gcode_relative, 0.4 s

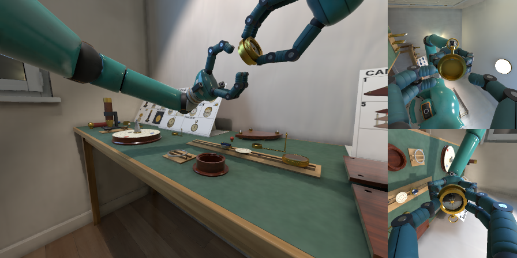R 501 116 271, 27 88 -39, -5 42 91, 41, tips 0 -29 145, 12 29 147, -12 30 147. L 515 159 253, -28 -87 41, -4 43 90, 51, tips 0 34 132, 12 -34 133, -12 -34 133. Base. Camera 169 51 153, 82 54 -17, 55 -83 0

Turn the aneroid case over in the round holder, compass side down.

T1 G91 G1 X0.0 Y0.0 Z0.0 A0.0 B0.0 C0.0 S26.6
T2 G91 G1 X-5.9 Y-18.4 Z8.9 A-0.4 B0.5 C-0.1 S51.1
